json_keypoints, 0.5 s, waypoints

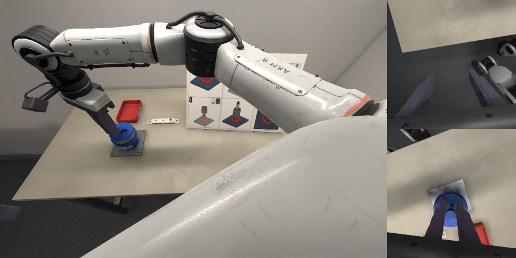R 507 63 117, 0 0 -100, 82 57 0, 22. L 362 300 173, 0 0 -100, -48 -88 0, 75. Base. Head -30 53. Camera 134 -37 489, 52 -30 -80, -50 -86 0
{"right": {"points": [506.6, 63.3, 236.9, 489.6, 51.0, 116.9, 524.0, 74.7, 116.9]}, "left": {"points": [362.3, 299.8, 293.3, 339.4, 258.5, 173.3, 385.0, 341.5, 173.3]}, "base": [0.0, 0.0, 0.000], "head": [-0.527, 0.926]}

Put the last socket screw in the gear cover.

{"right": {"points": [511.4, 11.2, 250.6, 512.3, -15.3, 131.7, 518.5, 26.0, 129.9]}, "left": {"points": [362.3, 299.7, 293.3, 339.5, 258.4, 173.3, 385.1, 341.4, 173.4]}, "head": [-0.526, 0.925]}
